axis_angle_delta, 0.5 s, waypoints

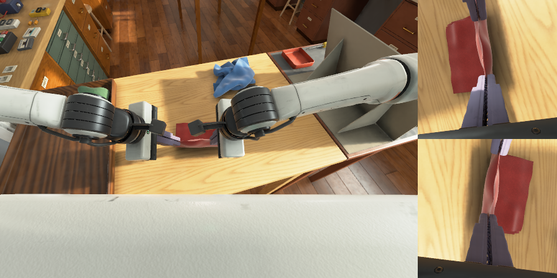R 383 -16 71, 31 21 -93, 94 5 33, 3. L 378 106 72, 32 -33 -89, -94 -4 -33, 3. Base. Head 0 60. Camera 137 0 506, 50 0 -87, 0 -100 0

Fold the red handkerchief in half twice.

right position: 4.3 0.2 5.0; rotation: 0.02 -1.00 -0.03 7.9; gripper: 0.0
left position: 4.1 0.3 4.8; rotation: 0.06 -1.00 -0.03 7.9; gripper: 0.0
base: 0.0 0.0 0.0
